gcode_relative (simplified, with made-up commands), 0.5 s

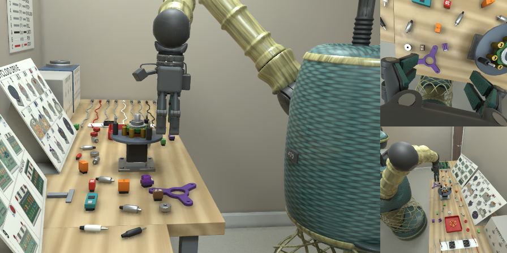R 527 -16 152, 1 -1 -100, -12 -99 1, 108. Camera 667 894 375, -21 -95 -23, -98 20 5

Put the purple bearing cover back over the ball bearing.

G91 G1 X-24.8 Y66.4 Z-95.9 A0.0 B-0.1 C17.8 S107.5
